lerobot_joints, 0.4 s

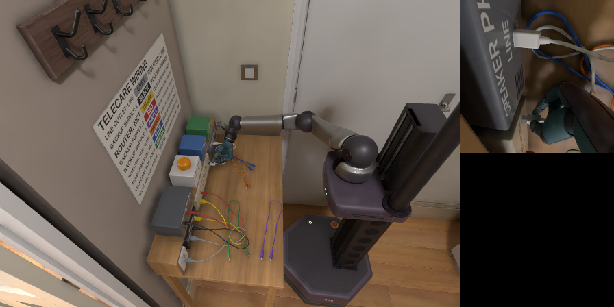R joints 64 110 94 60 112 -66 -68, 663 -168 836, 55 81 -18, -15 -11 -98, 0, tips 12 38 123, 16 59 125, 7 45 63, -10 43 56, -22 42 51. Torso joints 731. Base. Camera 394 685 1845, 14 -67 -73, -99 -13 -6
{"j1.pos": 63.6, "j2.pos": 109.8, "j3.pos": 93.7, "j4.pos": 59.9, "j5.pos": 111.9, "j6.pos": -66.4, "j7.pos": -68.2, "grip.pos": 0, "thumb_x.pos": 11.9, "thumb_y.pos": 38.0, "thumb_z.pos": 123.1, "index_x.pos": 15.8, "index_y.pos": 58.9, "index_z.pos": 125.1, "middle_x.pos": 6.6, "middle_y.pos": 44.6, "middle_z.pos": 63.4, "ring_x.pos": -9.7, "ring_y.pos": 42.8, "ring_z.pos": 56.4, "little_x.pos": -21.7, "little_y.pos": 41.6, "little_z.pos": 51.1, "t1.pos": 730.5, "forward.pos": 0.0, "left.pos": 0.0, "turn_left.pos": 0.0}

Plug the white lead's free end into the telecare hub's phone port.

{"j1.pos": 61.4, "j2.pos": 109.3, "j3.pos": 94.4, "j4.pos": 57.3, "j5.pos": 112.5, "j6.pos": -66.5, "j7.pos": -68.8, "grip.pos": 0, "thumb_x.pos": 18.9, "thumb_y.pos": 68.2, "thumb_z.pos": 108.7, "index_x.pos": 22.3, "index_y.pos": 26.2, "index_z.pos": 108.2, "middle_x.pos": 6.6, "middle_y.pos": 44.7, "middle_z.pos": 62.8, "ring_x.pos": -9.9, "ring_y.pos": 42.2, "ring_z.pos": 57.0, "little_x.pos": -21.4, "little_y.pos": 41.6, "little_z.pos": 51.0, "t1.pos": 730.5, "forward.pos": 0.0, "left.pos": 0.0, "turn_left.pos": 0.0}
